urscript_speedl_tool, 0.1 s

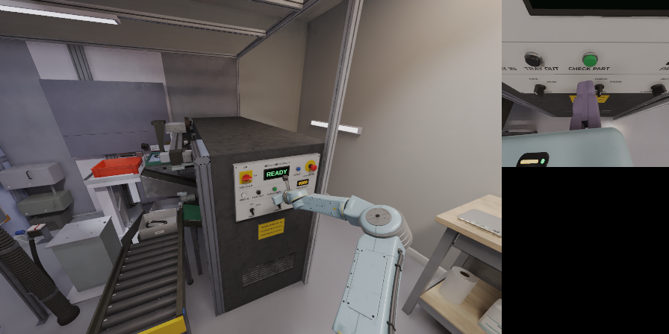R 159 484 809, -32 35 88, 89 -21 41, 0. Camera 1556, 0 38 93, 100 0 0

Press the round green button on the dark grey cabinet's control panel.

speedl(in_tool([0.000, 0.000, 0.000, 0.00, 0.00, 0.00]), a=5)
rq_move(255)
